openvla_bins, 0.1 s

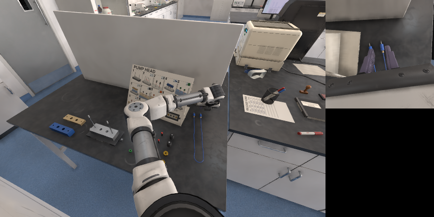R 253 -8 806, 7 27 96, 99 10 -10, 26. Base. Head 20 44. Camera 658, 0 -72 -69

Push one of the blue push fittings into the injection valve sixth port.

128 136 134 126 129 129 60 128 128 128 128 128
